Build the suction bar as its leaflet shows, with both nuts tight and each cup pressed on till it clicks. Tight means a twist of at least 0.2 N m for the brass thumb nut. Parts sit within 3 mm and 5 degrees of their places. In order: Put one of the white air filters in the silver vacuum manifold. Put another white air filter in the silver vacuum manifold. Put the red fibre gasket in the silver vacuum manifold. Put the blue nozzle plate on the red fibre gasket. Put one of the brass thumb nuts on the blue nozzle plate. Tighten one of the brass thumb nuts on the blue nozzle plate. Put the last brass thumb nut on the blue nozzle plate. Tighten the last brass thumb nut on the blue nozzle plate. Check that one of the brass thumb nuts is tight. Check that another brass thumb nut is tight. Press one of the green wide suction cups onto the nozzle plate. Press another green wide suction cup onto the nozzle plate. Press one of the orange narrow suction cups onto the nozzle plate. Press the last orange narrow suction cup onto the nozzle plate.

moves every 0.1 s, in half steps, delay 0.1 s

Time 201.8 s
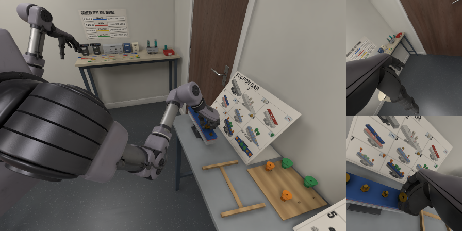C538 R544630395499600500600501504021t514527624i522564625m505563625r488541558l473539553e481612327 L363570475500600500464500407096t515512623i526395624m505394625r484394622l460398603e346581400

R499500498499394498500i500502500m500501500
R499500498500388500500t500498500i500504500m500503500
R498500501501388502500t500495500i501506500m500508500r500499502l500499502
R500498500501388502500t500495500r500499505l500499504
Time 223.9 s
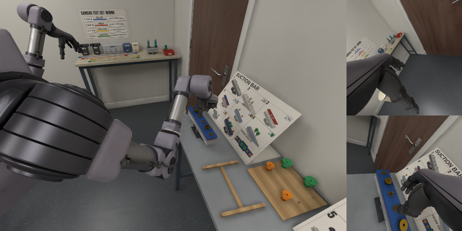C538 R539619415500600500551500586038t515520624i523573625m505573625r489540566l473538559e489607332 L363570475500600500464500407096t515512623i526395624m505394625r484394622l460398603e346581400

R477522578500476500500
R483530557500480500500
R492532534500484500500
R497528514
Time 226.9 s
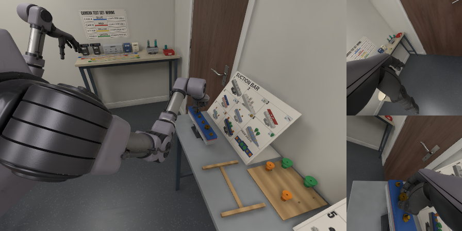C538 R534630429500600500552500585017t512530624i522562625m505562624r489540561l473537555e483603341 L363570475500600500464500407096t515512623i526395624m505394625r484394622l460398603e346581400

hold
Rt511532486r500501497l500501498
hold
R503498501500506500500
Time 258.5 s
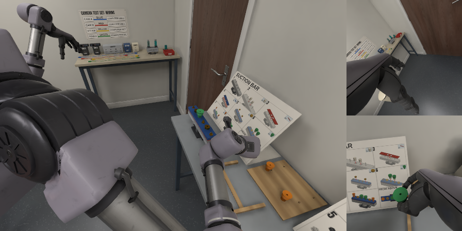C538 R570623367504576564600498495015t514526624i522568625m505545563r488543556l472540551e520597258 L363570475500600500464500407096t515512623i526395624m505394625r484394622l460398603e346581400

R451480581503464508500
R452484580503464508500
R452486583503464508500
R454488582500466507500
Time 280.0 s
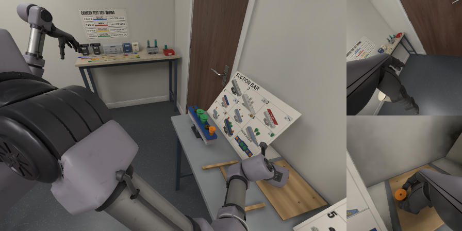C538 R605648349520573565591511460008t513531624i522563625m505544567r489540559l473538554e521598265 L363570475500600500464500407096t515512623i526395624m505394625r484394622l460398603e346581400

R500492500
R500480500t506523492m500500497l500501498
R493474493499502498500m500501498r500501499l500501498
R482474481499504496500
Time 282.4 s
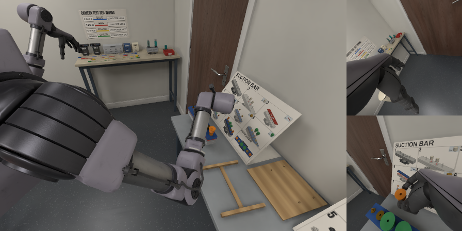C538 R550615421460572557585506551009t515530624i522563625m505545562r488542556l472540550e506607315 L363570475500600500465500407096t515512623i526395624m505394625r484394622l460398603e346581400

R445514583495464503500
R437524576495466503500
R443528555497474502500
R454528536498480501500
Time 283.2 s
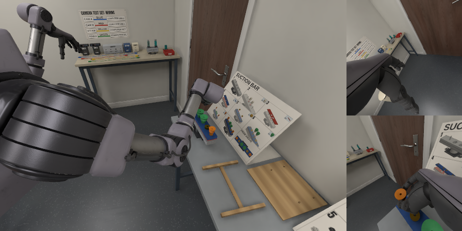C538 R533622439444573539566510575009t515530624i522563625m505545562r488542556l472540550e500601334 L363570475500600500464500407096t515512623i526395624m505394625r484394622l460398603e346581400

R500500500
hold
R500502500
R500504500
R499506498497500499500
R499508498
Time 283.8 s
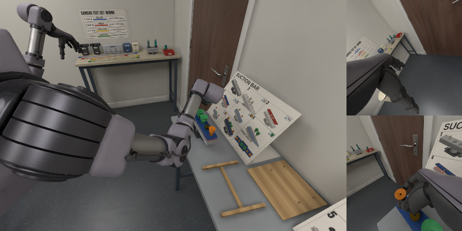C538 R533623439444573539566511574009t515530624i522563625m505545562r488542556l472540550e499601334 L363570475500600500464500407096t515512623i526395624m505394625r484394622l460398603e346581400

R500508500499502498500t504523492
R500508500
R499508498
R500508500
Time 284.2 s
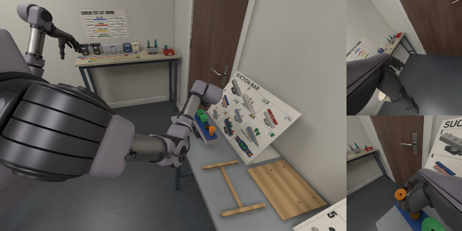C538 R533624439445574539567511574009t515530624i522563625m505545562r488542556l472540550e499602334 L363570475500600500464500407096t515512623i526395624m505394625r484394622l460398603e346581400

R500506500
R500504500
R500506500
R500508500
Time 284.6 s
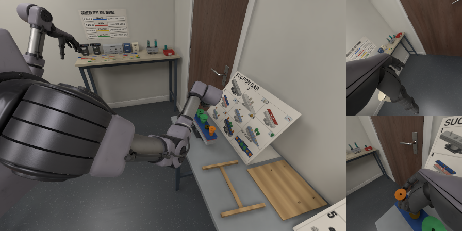C538 R533626439445574539567511574009t515530624i522563625m505545562r488542556l472540550e499602334 L363570475500600500464500407096t515512623i526395624m505394625r484394622l460398603e346581400

R500506500
R500506500
R500508500
R500510500
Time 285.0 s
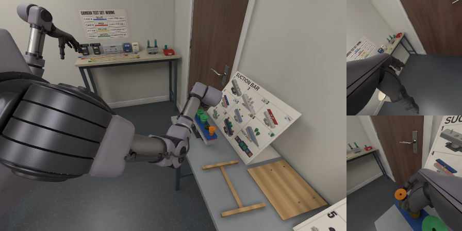C538 R533627439445574539567511574009t515530624i522563625m505545562r488542556l472540550e498602334 L363570475500600500464500407096t515512623i526395624m505394625r484394622l460398603e346581400

R500508500
R502508499
R502508499
R500500500
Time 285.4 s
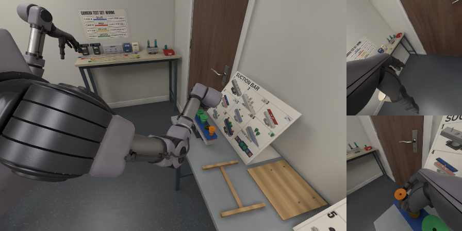C538 R533628439445574539567511574009t515530624i522563625m505545562r488542556l472540550e498602334 L363570475500600500464500407096t515512623i526395624m505394625r484394622l460398603e346581400

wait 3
R500500500
hold
Rt503518494i498483493
Rt501506498i499494498
Rt500499500i500501500
hold
hold
Rt500499500i500501500
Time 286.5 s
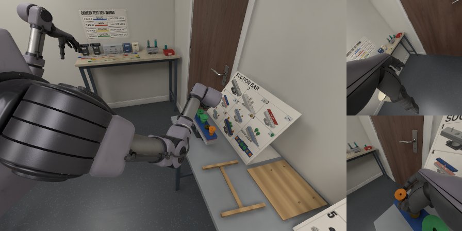C538 R533628439445574539567511574012t515528624i522565626m505545562r488542556l472540550e498602334 L363570475500600500464500407096t515512623i526395624m505394625r484394622l460398603e346581400

Rt500497500i500503500
Rt501493500i501507500m500499503r500499503l500499503
Rt501491500i501509500m500499506r500498506l501498505
Rt500493500m500500506r500498507l501497506
Ri500503500m500500506r500499506l500499505
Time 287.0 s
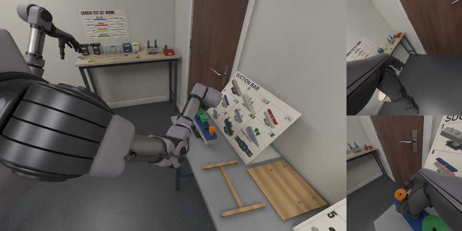C538 R533628439445574539567511574025t515519624i523574626m505544568r489540561l473538555e498602334 L363570475500600500464500407096t515512623i526395624m505394625r484394622l460398603e346581400

Rm500500506r500500504l500500504
R502498499
R507486496
R512472492m500500501r500500501
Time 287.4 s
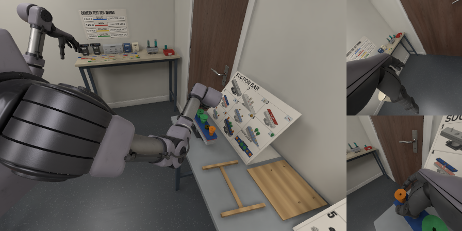C538 R533627438445574539567511574026t515518624i523575626m505544574r489540565l473538559e499602333 L363570475500600500464500407096t515512623i526395624m505394625r484394622l460398603e346581400

R507460493
R498448497t500499500i500501500
R476440497t500495500i500505500
R455438497t500492500i501508500
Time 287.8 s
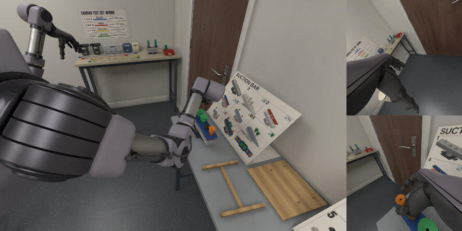C538 R532616437445574539567511574028t515517624i523576626m505544574r489540566l473538559e499602333 L363570475500600500464500407096t515512623i526395624m505394625r484394622l460398603e346581400

R441446494t500490500i501510500
R437454489t500489500i501511500
R443466487t500489500i501511500
R457478493
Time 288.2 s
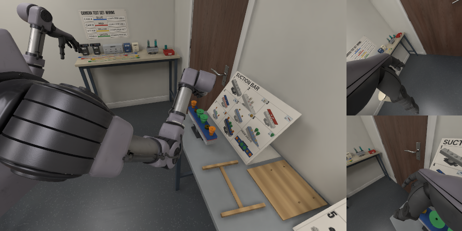C538 R520606435445574539567510573049t515503625i524590626m505544574r489540566l473538559e491605334 L363570475500600500464500407096t515512623i526395624m505394625r484394622l460398603e346581400

R476490497
hold
R500500500
hold
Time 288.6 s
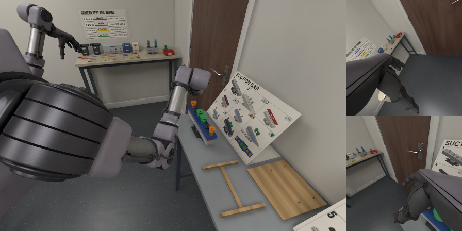C538 R517604434445574539567511574054t515499624i525594626m505544574r489540566l473538559e489605335 L363570475500600500464500407096t515512623i526395624m505394625r484394622l460398603e346581400

hold
hold
hold
hold
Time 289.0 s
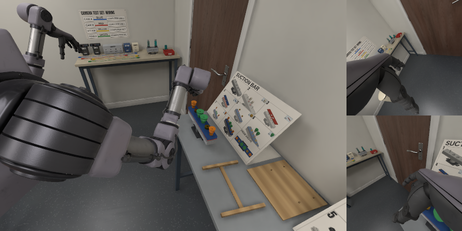C538 R517604434445574539567511574054t515499624i525594626m505544574r489540566l473538559e489605335 L363570475500600500464500407096t515512623i526395624m505394625r484394622l460398603e346581400

hold
hold
hold
hold
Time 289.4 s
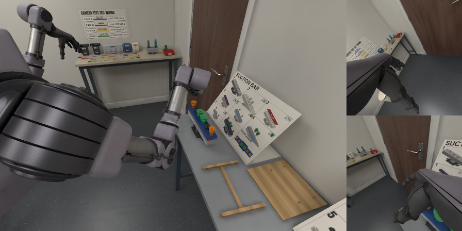C538 R517604434445574539567511574054t515499624i525594626m505544574r489540566l473538559e489605335 L363570475500600500464500407096t515512623i526395624m505394625r484394622l460398603e346581400

done
